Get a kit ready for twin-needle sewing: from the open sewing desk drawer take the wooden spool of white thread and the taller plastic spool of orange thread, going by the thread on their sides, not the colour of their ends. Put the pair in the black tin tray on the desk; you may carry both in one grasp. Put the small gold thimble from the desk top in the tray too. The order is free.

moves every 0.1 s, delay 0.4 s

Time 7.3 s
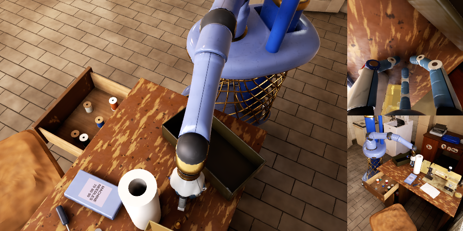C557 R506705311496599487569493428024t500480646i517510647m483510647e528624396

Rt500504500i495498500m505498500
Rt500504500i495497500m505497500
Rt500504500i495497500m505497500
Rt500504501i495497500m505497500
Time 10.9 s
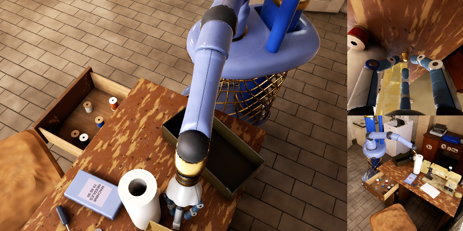C557 R502699296489592462570480432028t500478646i519511647m481511646e529622397

R500502500
R500503499
R499504498
R499506498
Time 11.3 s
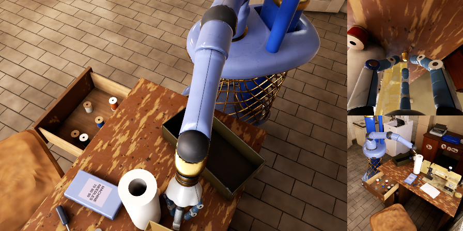C557 R502699296489591461570480432028t500478646i519511647m481511646e529622397

R499507498t500501500i499499500m501499500
R500506497t500502499i497498499m502499499
R500506497t500502500i498499500m501499500
R500507498t500501500i498499500m501499500
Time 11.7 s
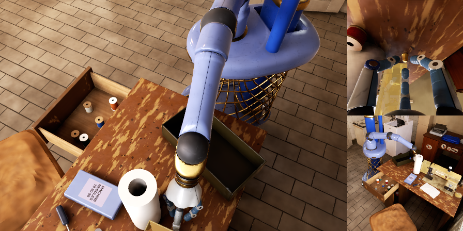C557 R502700295489591461570480432028t500478646i519511647m481511646e528623397

R499506498t500501500i499499499m501499500
R500504498t500499500i499500500m499500500
R500503499t500501499i498499499m502499499
Rt500501501i501500501m501500501
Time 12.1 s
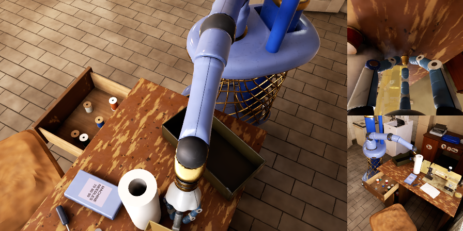C557 R501703294489591461570480432024t500480646i517510646m482510646e528627396

Rt500501500i499499500m502499500
Rt500501500
Rt500500501i501501500m500500501
Rt500500501m500500501
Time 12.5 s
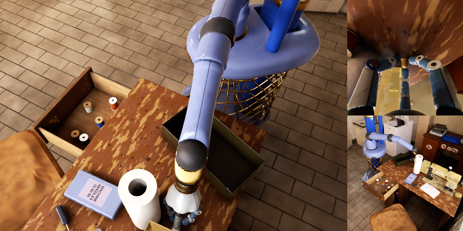C557 R501705294489591461570480432022t500480646i515509646m483510646e529629395

R500501500
Rt500502500i498499501m502499500
R500502500t500503499i497498499m504498498
hold
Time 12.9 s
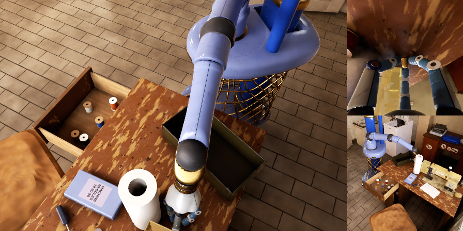C557 R501705294489591461570480432021t500482646i516509646m484509647e528629395

Rt500500501i499499500m501500500
Rt500499501i500500501
Rt500501500i499499500m501499500
Ri498499499m502498499
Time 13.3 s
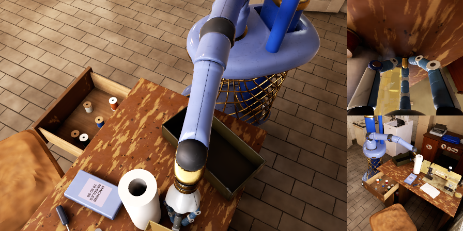C557 R501705294489591461570480432017t500484646i515508646m486508646e528629395

hold
Rt500501500i498499499m502499499
hold
R500500500
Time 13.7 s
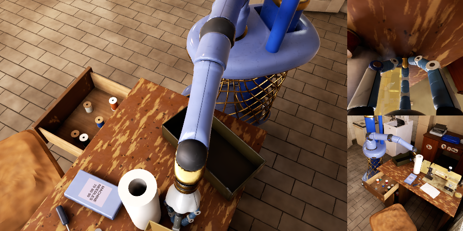C557 R501705294489591461570480432015t500485646i514508646m487508646e528629395

hold
hold
R501499500
R501498501
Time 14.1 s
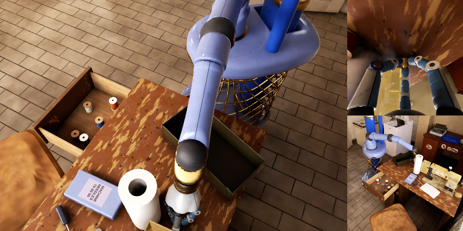C557 R501705294489591461570480432014t500486646i513508646m487508646e528629395

R502496504
R502495507
R503495508t500502499
R503495508i499499500
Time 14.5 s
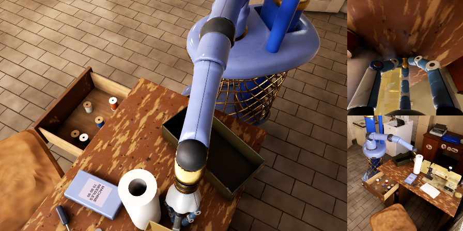C557 R502705294489591461570480432014t500485646i513508646m487508646e529629395

R504495509
R504496510
R504497509
R503497508i499498499m501499500
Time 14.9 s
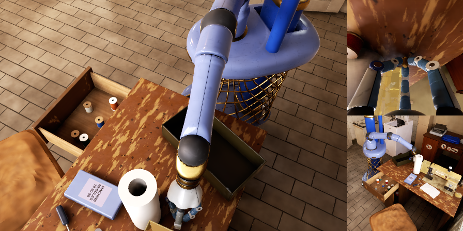C557 R503703296489591461570479432013t500486646i513508646m488507646e529623396

R502497506e505491502
R501498504e504495501
hold
R500499501
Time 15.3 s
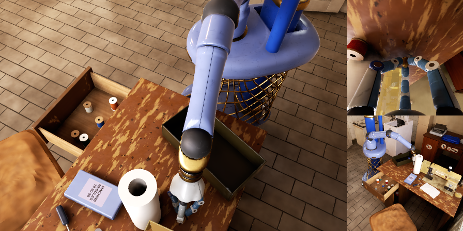C557 R504702300489591461570479432013t500486646i513508646m488507646e529617399

Ri499499500
hold
R500500500
hold
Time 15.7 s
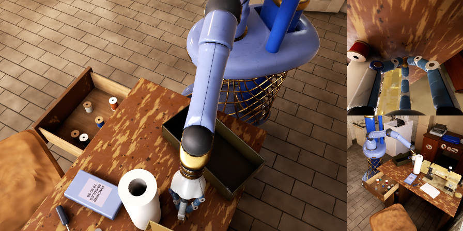C557 R505701301489591461570480432013t500486646i513507646m488507646e530614399

hold
hold
hold
R500497501
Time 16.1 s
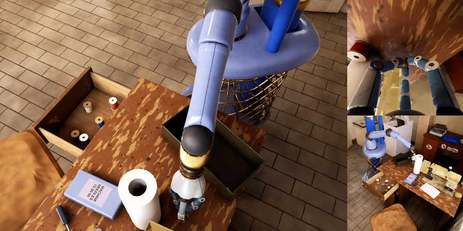C557 R505701301489591461570480432013t500486646i513507646m488507646e530614399

R501494502i498499499
R503490503
R505487505
R507483508501500500500
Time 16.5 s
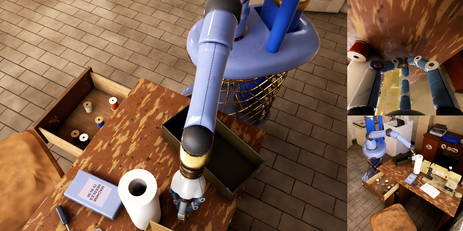C557 R505701301489591461570480432013t500486646i513507646m488507646e530614399

R509480511503500499500
R512478513505500499500
R514477515506500498500
R517478517507500498500
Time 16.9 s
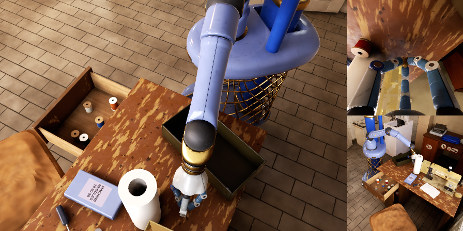C557 R506697303489591461570480432012t500486646i513507646m488507646e531610401

R518481518507500498500
R519483519508500498500
R520485520508500498500
R521487520508500498500
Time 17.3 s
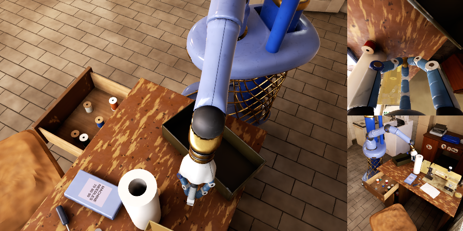C557 R511688309490594467570483431012t500486646i513507646m488507646e534603404

R522491521507500498500
R522495522507500498500
R523499522508500498500
R523504521508500498500
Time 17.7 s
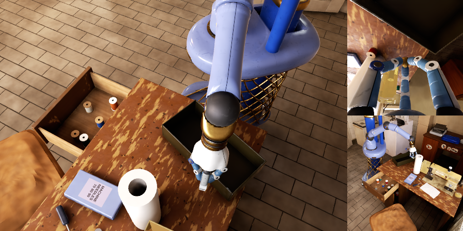C557 R520681317493597476570488429012t500486646i513507646m488507646e537597408

R521508520507500498500
R519515519505500498500
R517521516
R513525512
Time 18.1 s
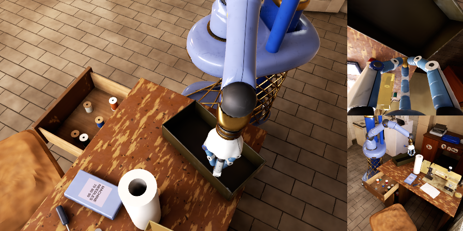C557 R529680326495599486569493428012t500486646i513507646m488507646e541592411

R509527509m500499500
R505527506
R503526503
R502522502
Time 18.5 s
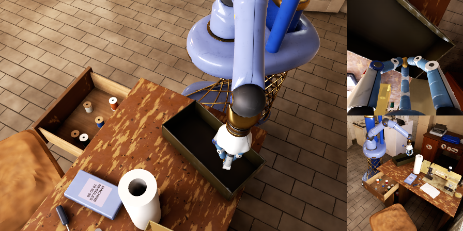C557 R537687333497600491569495428012t500486646i513507646m488507646e543590412

R501517501
R501512501
R500508501
R500504501
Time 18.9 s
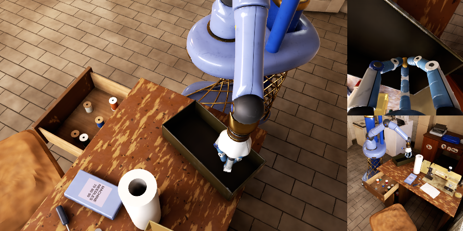C557 R539698335497600492569496428013t500486646i513507646m487507646e544592410

hold
hold
hold
R500501500
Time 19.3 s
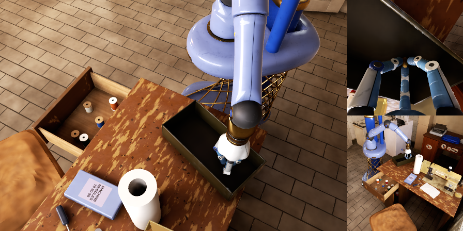C557 R539703336497600492569496428013t500486646i513507646m487507646e544594408

R500503500
R500504500m501500500
R500503500
R500502500
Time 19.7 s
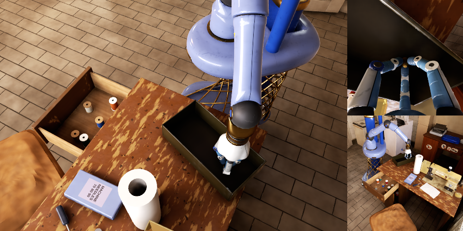C557 R539703336498600491569496428013t500486646i513507646m487507646e544594408

hold
Rm502499499
hold
hold
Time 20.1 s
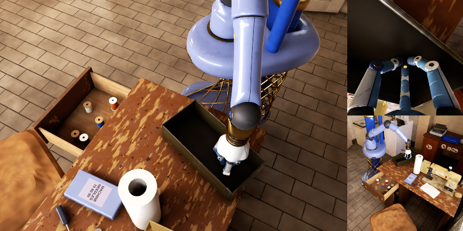C557 R540704336498600491569496428013t500486646i513507646m487507646e544595408

Rt500501500i499499500m501500500
Rt500501500i499500500m500500501
Rt500499500i501501500m499501500
Rt500498500i502501500m498501500
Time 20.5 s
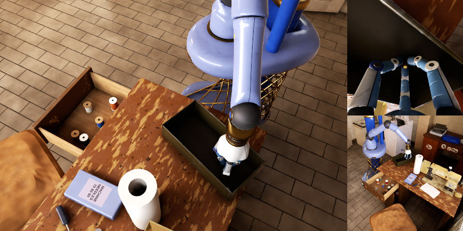C557 R540704336498600491569496428012t500486646i513507646m487507646e544595408

Rt500497500i503501500m498501500
Rt500497500i503501500m497502500
Rt500495500i504502500m495503500
Rt500495500
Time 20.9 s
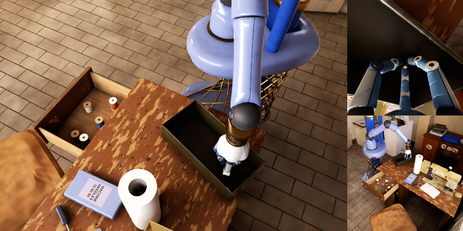C557 R540704336498600491569496428014t500486646i513508646m487508647e544595408

Ri503502500
hold
hold
hold
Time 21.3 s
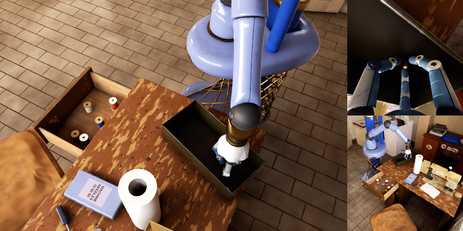C557 R540705335498600491569496428023t500481646i517509646m483510647e544595408

R500498500
R500495500
R500491500
R500488501
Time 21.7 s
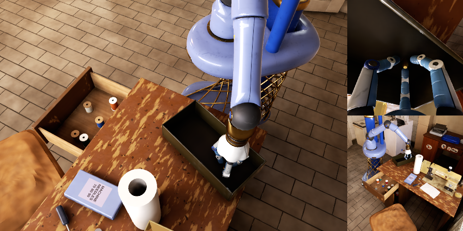C557 R540704335498600491569496428028t500478646i519511646m481511647e544595408

R499485501
R498481502
R497477502e502489509
R495474504e502488510
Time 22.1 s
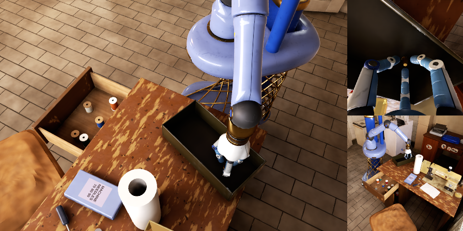C557 R539702335497600491569495428028t500478646i519511646m481511647e544594408

R491473508
R485473512
R480476516
R475479520501500500500
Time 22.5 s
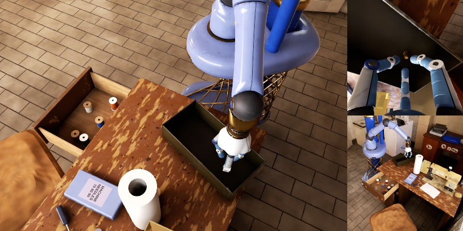C557 R539694336498600491569495428028t500478646i519511646m481511647e544590411

R472484522
R471489524
R469493525502500499500
R469494525503500499500t500498501i502501501m498501500
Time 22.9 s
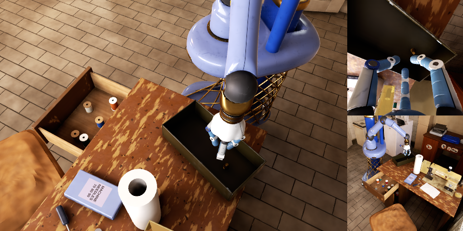C557 R532683342498600491569495428028t500478646i519511646m481511647e542584418

R469496524503500499500
R469497525503500499500t500497500i503502500m497501500
R469498525503500499500t500497500m498501500
R469498524t500498500
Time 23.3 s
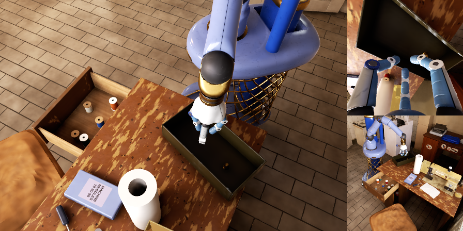C557 R520679352498600492569496428028t500478646i519511646m481511647e538579426

R468499524503500499500t500498500i502501500m498501500
R467499525t500497500i502501500m498501500
R468500525503501499500t500497500i503501500m497502500
R468499526i502501500
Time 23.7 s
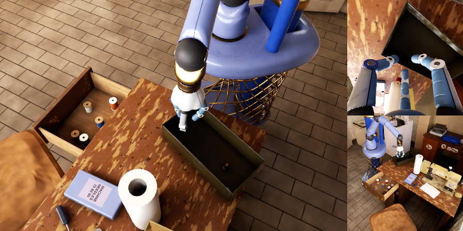C557 R507678362500600496569497428034t500475647i522513647m478512647e533576432

R468500525503500499500t500497500i503502500m497502500
R468500525503500499500t500498500
R468501525503500499500e491502503
R468501525503500500500
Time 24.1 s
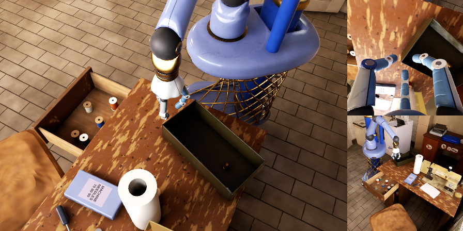C557 R494677373502600499569498427040t500472647i524514647m476514647e528576436

R469501525503500500500
R468502526
R468503526502500499500
R468504525503500499500
